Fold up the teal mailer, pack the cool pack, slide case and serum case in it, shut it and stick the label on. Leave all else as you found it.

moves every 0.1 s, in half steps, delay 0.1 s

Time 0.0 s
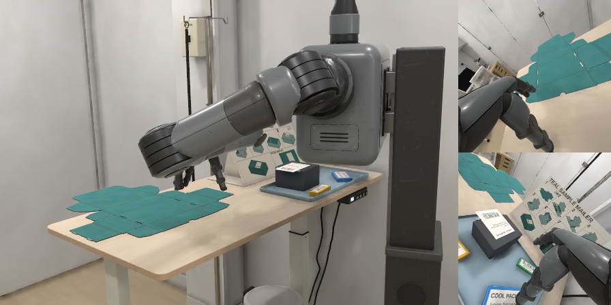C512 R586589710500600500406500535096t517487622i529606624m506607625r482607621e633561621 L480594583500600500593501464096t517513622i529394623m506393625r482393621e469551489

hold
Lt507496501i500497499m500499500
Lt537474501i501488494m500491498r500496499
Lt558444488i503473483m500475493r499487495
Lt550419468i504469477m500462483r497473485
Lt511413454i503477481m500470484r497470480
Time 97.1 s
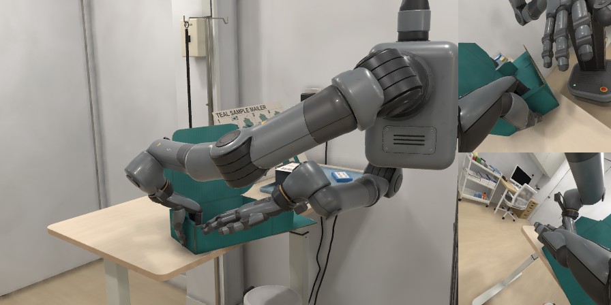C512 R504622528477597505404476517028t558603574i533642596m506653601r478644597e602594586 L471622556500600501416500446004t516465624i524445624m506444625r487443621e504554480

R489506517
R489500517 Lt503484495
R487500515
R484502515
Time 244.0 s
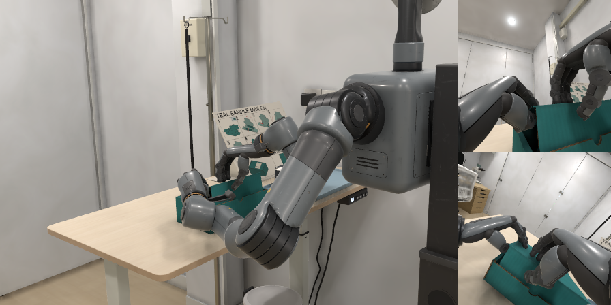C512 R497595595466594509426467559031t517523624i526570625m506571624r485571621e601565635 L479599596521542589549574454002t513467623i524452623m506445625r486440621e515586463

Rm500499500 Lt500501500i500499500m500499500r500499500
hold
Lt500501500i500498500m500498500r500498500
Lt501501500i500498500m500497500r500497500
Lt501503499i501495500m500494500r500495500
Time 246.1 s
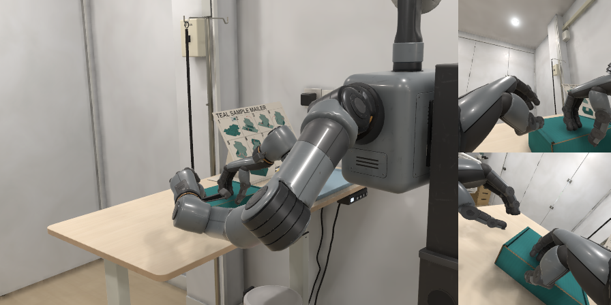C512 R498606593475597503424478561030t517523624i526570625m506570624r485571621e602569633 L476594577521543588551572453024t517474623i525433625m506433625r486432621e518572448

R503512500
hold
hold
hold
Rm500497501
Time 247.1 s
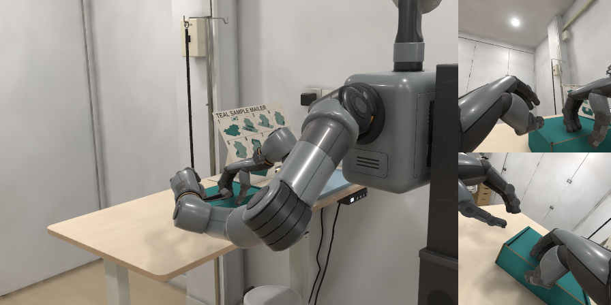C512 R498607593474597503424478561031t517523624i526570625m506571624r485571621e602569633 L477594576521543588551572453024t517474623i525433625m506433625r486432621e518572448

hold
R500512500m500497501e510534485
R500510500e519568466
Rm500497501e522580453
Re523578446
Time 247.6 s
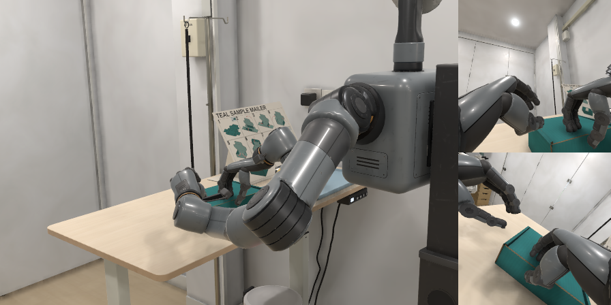C512 R498606593474597503424478561031t517523624i526570625m506570625r485571621e604580627 L477594576521543588551572453024t517474623i525433625m506433625r486432621e518572448

Re521572439
Re519568435 L500500500
Re517564428
R500510500e515556424
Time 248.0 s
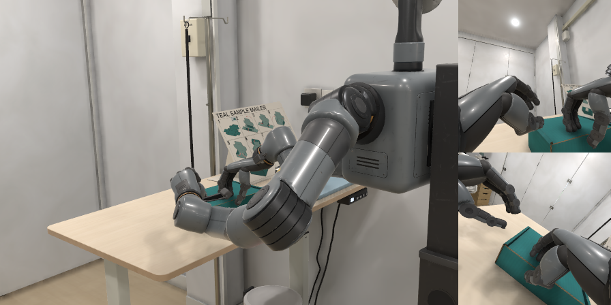C512 R498607593475597503423478561030t517523624i526570625m506570625r485571621e608594613 L477594576521543588551572453024t517474623i525433625m506433625r486432621e519572448

R499512502m500498500e511544431
Rm500498499e508524460
hold
hold
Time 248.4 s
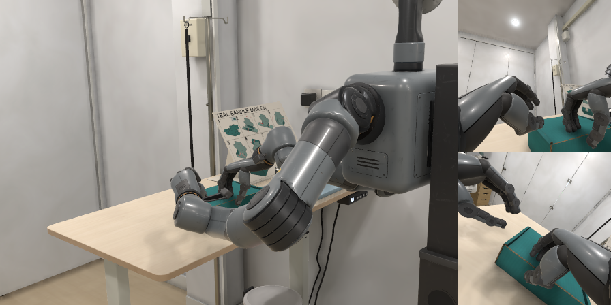C512 R498607593475597503423478561030t517523624i526570625m506570624r485571621e609599604 L477594576521543588551572453024t517474623i525433625m506433625r486432621e519571448

hold
hold
R514460512507504504500t500502500i500498500m500500501r500498500e497488521 Lt500496500i500505500m500505500r500505500
R528420529516508509500t501508498i500496499m500499500e500482534 L497500500497500500500
R553434558519508511500t501514497i499492498m500498499e534494540 L493498505486492504500t500496500i500505500m500505500r500505500
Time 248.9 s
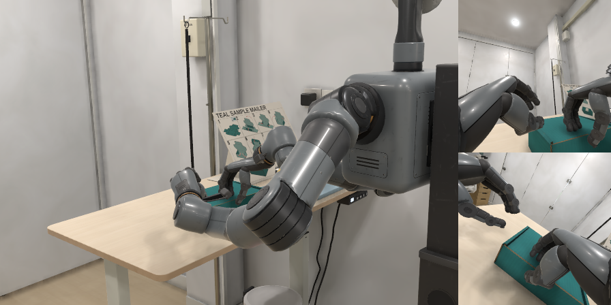C512 R500601595472596508425474561028t517524624i525569625m506569624r485570621e609598608 L477594576521543588551572453020t517472623i525436625m506435625r486435621e518571448

R578474585521508510500t500499500i500501500m500499500e580506545 L490496512472484508500t500497500i500505500m500505500r500506500
R590496598521508510500t499495502i500503501e608506542 L486492520456474512500t500497500i500505500m500505500r500505500
R592504599519508511500t499493502e619498536 L478492526441466513500t500497500i499505500m500505500r501506500
R589506596519508511500e624490530 L472494526436462517500t500496500i499506500m500505500r501506500
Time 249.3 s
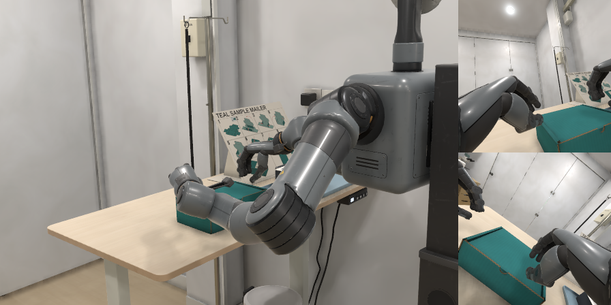C512 R517595614466591524431459560025t517527624i525568625m506568624r485569621e631598617 L473594579505565576555561443010t517468623i524442625m506442625r486441621e521576450

R586508597519508508500e624482521 L470494527435466518500t500496500i499506500m500505500r501506500e434514559
R586508597519508508500e625472514 L469494534433480520500t500496501m500505500
R587508598519508511500e624462503 L468494538433502520500t500496500
R587508598519508511500e619456493 L474496533447532513500t500495500
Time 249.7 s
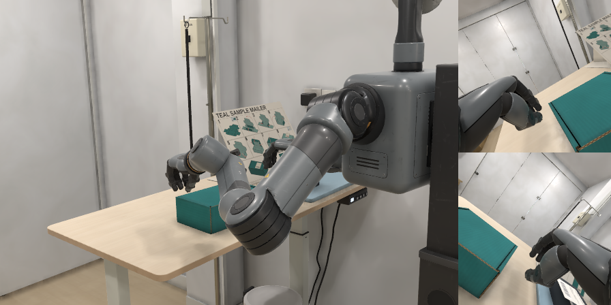C512 R536596635461583539439445557026t517526624i525568625m506568624r485569621e659592620 L466593585483592535559538429000t517463624i524448625m506448625r487448621e500570464

R587512595519508508500e607454486 L485498527465556504500t500496499i500502499m500502499e435398534
R584522587521508510500e590460474 L493496523479568497500t501485494i499509496m500505497e455412528
R573534578522510511500e570476465 L495496522487572491500t503473487i499516492m500508495e466436534
R547546550516508509500 L493498523491572489500t503478490i499513494m500506497e470474548
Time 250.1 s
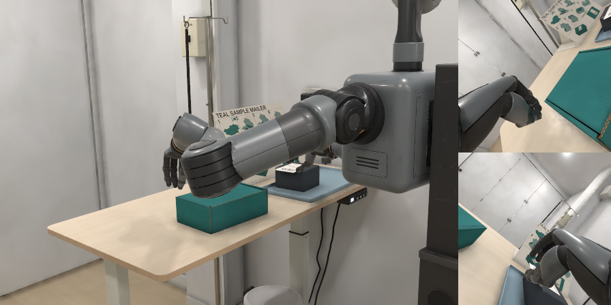C512 R554599656457573553446432550026t517526624i525568625m506568624r485569621e680584615 L463593590490598515522517404000t516458623i524449624m506450624r487448621e488551472

R516552519509504505500 L496498526492570488500t502488495i499508497m500503499e472510563
R499534504 L502498520495548490500t501496499i500503499m500501500e483518548
R497512500502502501500 Lt501501500i500501500m500499501
L501498498501504498500
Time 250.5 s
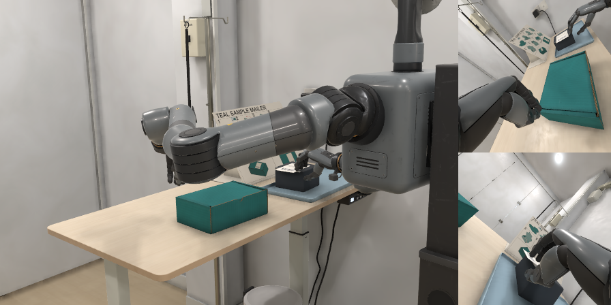C512 R558607661456568559450427547026t517526624i525568625m506568624r485569621e680586611 L463593594502599511481511402000t516459623i524448625m506450624r487448621e484552481

hold
L503500500t500499499i500501499
L500502503500498500500
L499502502
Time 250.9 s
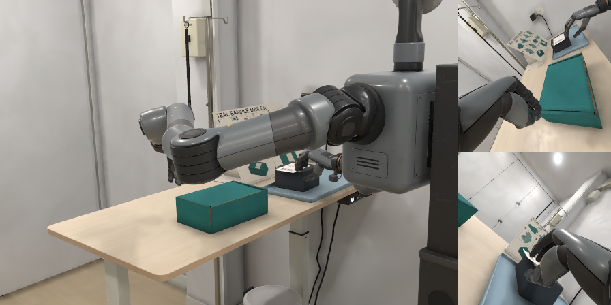C512 R558607660456568559450427547026t517526624i525568625m506568624r485569621e680586611 L464593594503599512481512403000t516460622i524449625m506449625r487448621e484553481

R495500506 Li500501500m500501500
R483502520
R474504530 Li500502500
R473504529 Lt501498500m500500499
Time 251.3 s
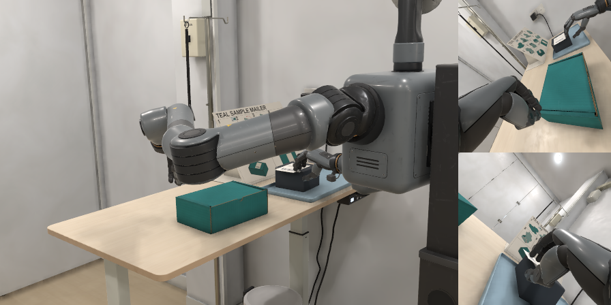C512 R556608663456568559451427547026t517526624i525568625m506568624r485569621e677588613 L464593594502599512481512403000t516460622i524448625m506450625r487448621e484553481

R475502526 Li500502499
R478500526 Lt501497500
R483500520
R491498511 Li500502499
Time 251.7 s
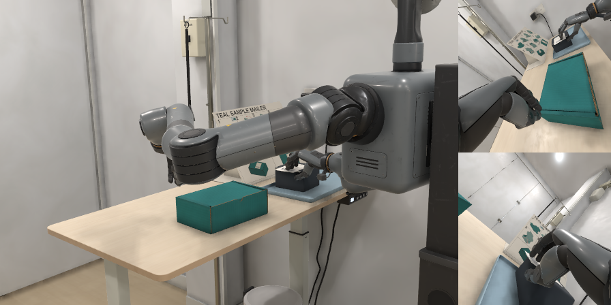C512 R550608669456568559450427548026t517526624i525568625m506568624r485569621e671590615 L463593594502599512481512403000t516460623i524449625m506449624r487448621e484553481

hold
hold
R501500498
hold
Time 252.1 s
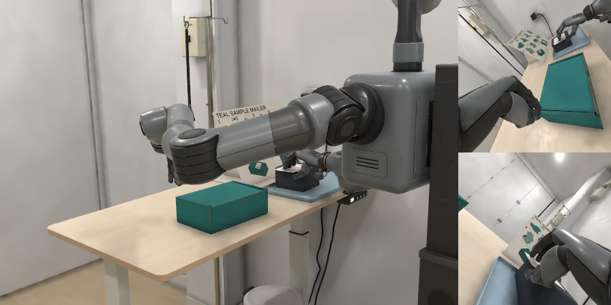C512 R550608670457568559450427547026t517526624i525568625m506568624r485569621e671590616 L463593594502599512481512403000t516459623i524448624m506449624r487448621e484553481

hold
R503500497
hold
hold
hold
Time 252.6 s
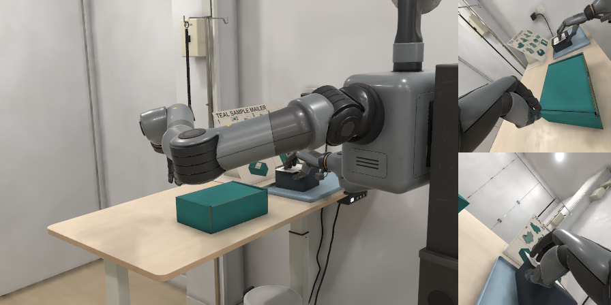C512 R550608670456568559450427547026t517526624i525568625m506568624r485569621e672590615 L463593594502599512481512403000t516459623i524448624m506449624r487448621e484553481

Rt500504500i500497500m500498500r500498500
Rt500507500i499494500m500495500r500496500
Rr500496500
Rt500506500i499494500m500495500r500496500
Rt500505500i499494500m500495500r500496500
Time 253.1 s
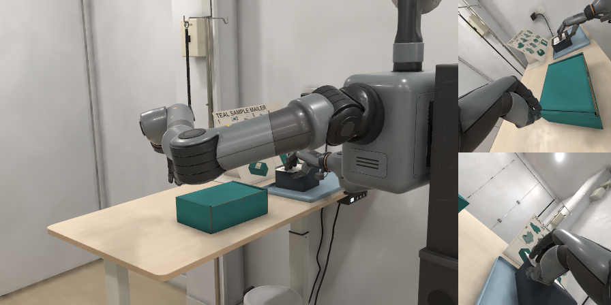C512 R550608670456568559450427547015t517532624i525563625m506564624r486565621e672590615 L463593594502599512481512403000t516459623i524448624m506449624r487448621e484553481

Rt500505500i499494500m500495500r500496500
Rt500506499i500499499m500495500r500496500
Rt500506500m500495500r500496500
Rt500505500m500500499r500495500
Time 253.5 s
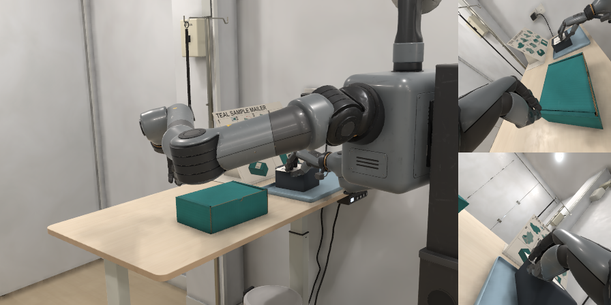C512 R550608670456568559451427547005t517538624i525559625m506559625r486560621e672590615 L463593594502599512481512403000t516459623i524448624m506449624r487448621e484553481

Rt500501499i500498500m500498499r501493500
Rt501504497i500495499m500497498
Rt501505497r500499500
Rt501506498i500495499m500497499r500499499
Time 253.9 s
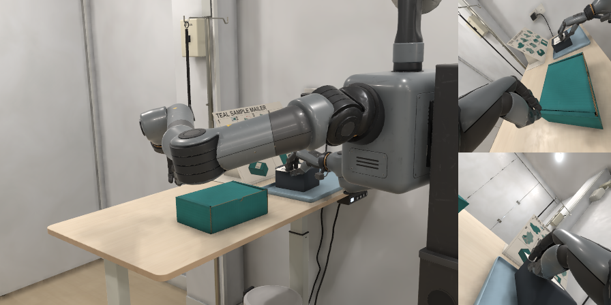C512 R550608670456568559451427547001t517540623i524557624m506558624r487555621e671590615 L463593594502599512481512403000t516459623i524448624m506449624r487448621e484553481

Rt501507498m500497499r500498499
Rt501507498i500495499m500496499r500498499
Rt501508497
Rt501508497i500494498
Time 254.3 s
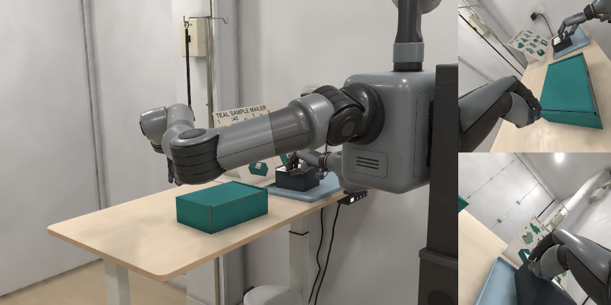C512 R550607670456568559451427547000t517542622i524557625m506558624r487556621e671590615 L463593594502599512481512403000t516459623i524448624m506449624r487448621e484553481

Rt501509497
Rt501510496i499493497m500496498
Rt501511496m500495498r500497499
Ri499492497
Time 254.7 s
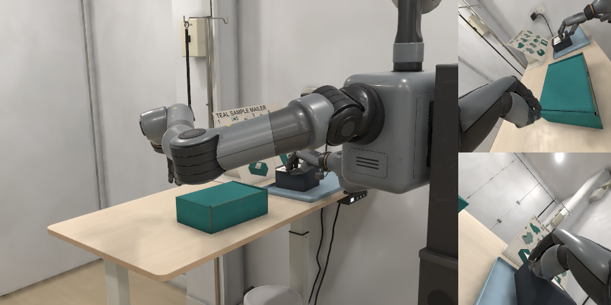C512 R550607670456568559451427547000t517543622i524556624m506558624r487556621e671590615 L463593594502599512481512403000t516459623i524448624m506449624r487448621e484553481

R501494498
R503482497e505488510
R504472495
R504462495r500497499
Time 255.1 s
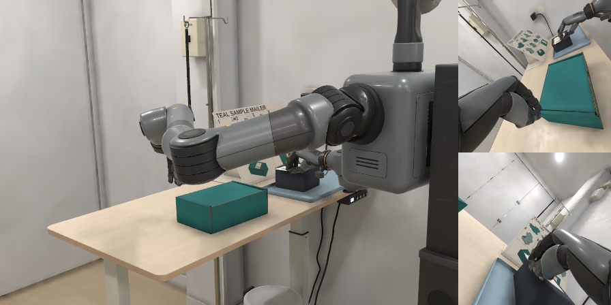C512 R550605670457568559450427547000t516543622i524556624m506556624r487555621e672588617 L463593594502599512481512403000t516459623i524448624m506449624r487448621e484553481

R503448497
R500436500502500501500
R497430503e501476524
R496434505502500501500e499474526
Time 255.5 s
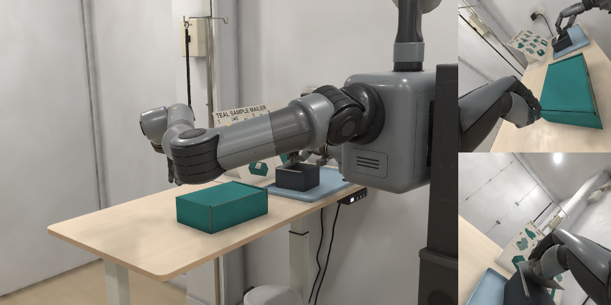C512 R550593669456568559451427547000t516543622i524556624m506556624r487554621e673584621 L463593594502599512481512403000t516459623i524448624m506449624r487448621e484553481

R499458502
R500484500
hold
R500500500
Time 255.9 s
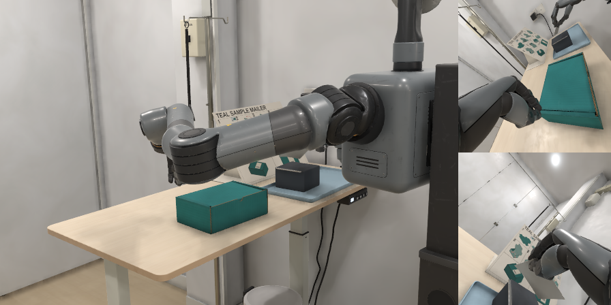C512 R550586670456567560451426547000t516543622i524556624m506556624r487554621e673582623 L463593594502599512481512403000t516459623i524448624m506449624r487448621e484552481

R498500496502498501500
R480500468502478501500
R461500438503456503500
R453500423503444503500
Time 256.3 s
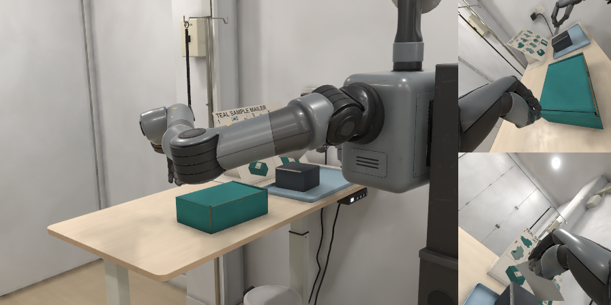C512 R545586663446566552445425537000t516543622i524556624m506556624r487554621e674581622 L463593594502599512481512403000t516459623i524448624m506449624r487448621e484552481

R450502420503442503500t502509497i499491497r500498499e501490508
R448502419503442503500
R448504422503442503500
R443502422503440503500
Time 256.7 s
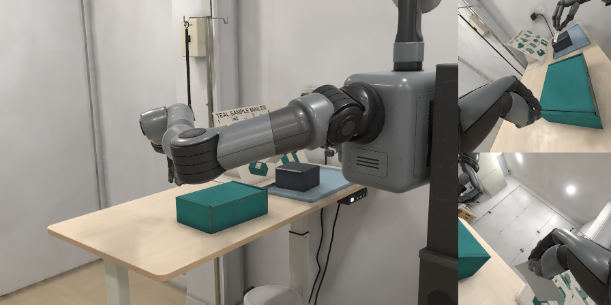C512 R535586647430564530436424512000t517543622i524556624m506555624r487554620e671581624 L463593594502599512481512403000t516459623i524448624m506449624r487448621e484552481

R440504425503440503500
R437504426503440503500
R436504427503442503500
R435504429503442503500
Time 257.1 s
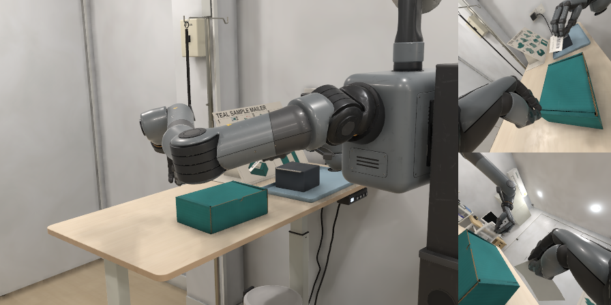C512 R521587629422563499439423481000t517543622i524556624m506555624r487554620e657584629 L463593594502599512481512403000t516459623i524448624m506449624r487448621e484552481

R435506429503442503500e397504523 L502500501
R434510426503442503500e386502516 L514500512
R438516431503446503500i499491496m500498500e387496509 L528500526
R464530459502464501500e426500497 L540500542m500501500
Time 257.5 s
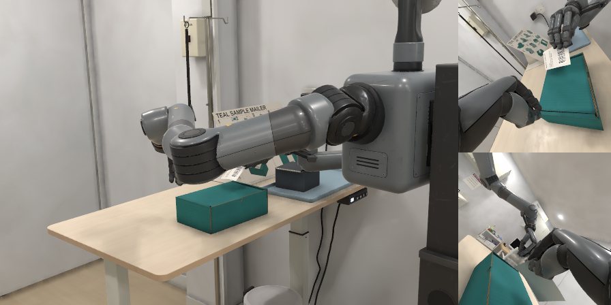C512 R507589612428562468454423456000t517543622i524556624m506555624r487554620e634584632 L465593596502599512481512403000t516459623i524448624m506449624r487448621e484553483

R493544486e473512488 L551500551
R512542502e503516487 L560498556
R516530506500500500500e509510492 L561498557
R513524509e508508494 L557506556
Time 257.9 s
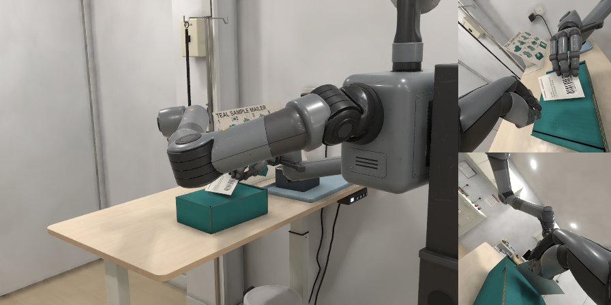C512 R505598609432562460459423451000t517543622i524555624m506555625r487554620e632587630 L477593607502599512481512402000t516460623i524448624m506450624r487448621e483558492

R511526509 L550516556
R508526509 L541530551
R508526509 L535538543
R506516505 L520526525
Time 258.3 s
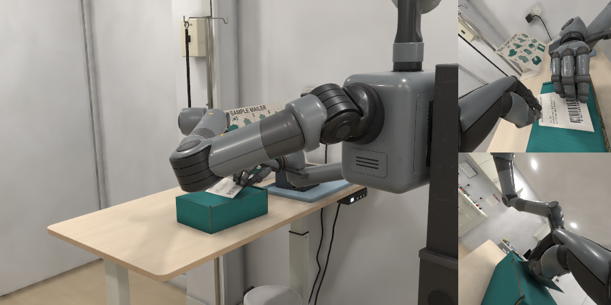C512 R508603611432562460459423450000t517543622i524555624m506555625r487554620e633589628 L487598619503599512481512402000t516460623i524448624m506450624r487448621e483564502

L506510508
hold
hold
L500498500500502500500
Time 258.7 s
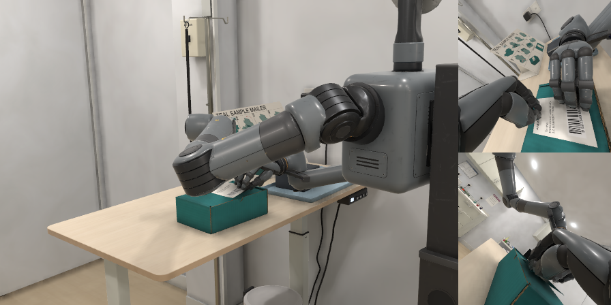C512 R508605611432562460459423451000t517543622i524555624m506555625r487554620e633589628 L489600621502599512481512403000t516460623i524448624m506450624r487448621e483565503

hold
L500500500
hold
R500498500
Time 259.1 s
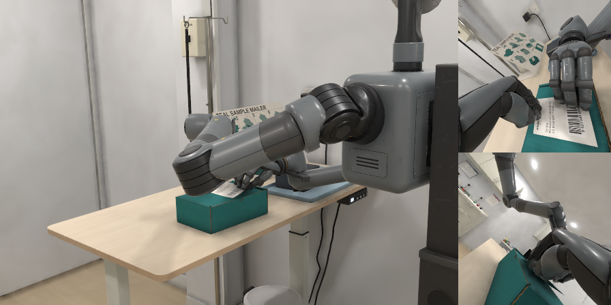C512 R508605612432562460459423451000t517543622i524555624m506555625r487554620e633589628 L489600621502599512481512403000t516460623i524448624m506450624r487448621e483565503

hold
hold
hold
L501510498
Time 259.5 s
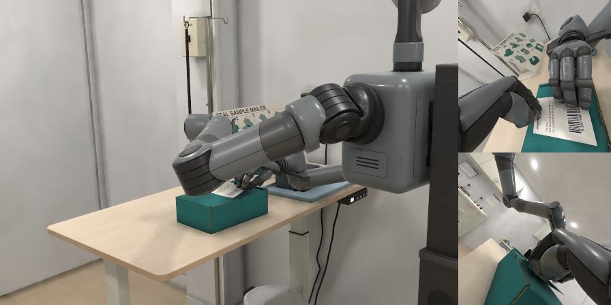C512 R508604612432562460459423450000t517543622i524555624m506555625r487554620e633589628 L489600621503599512481512403000t516460623i524448624m506450624r487448621e483565503

L501520498
L501524498
L501522498
L501522498
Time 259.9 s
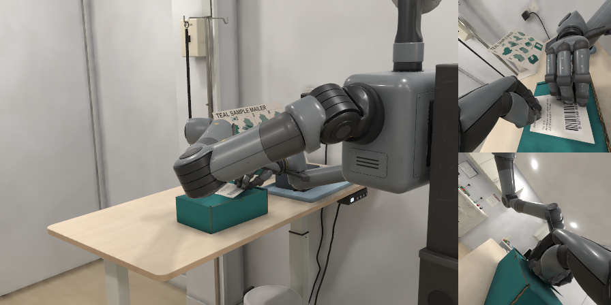C512 R508604612432562460459423450000t517543622i524555624m506555625r487554620e633589628 L489604621502599512481512403000t516459623i524448624m506450624r487448621e484566503

L501524498t501492497i499506498m500502499
L501526498t503479491i499514494m500506497
Lt505468482i498521489m500510494
Lt506467482i498521489
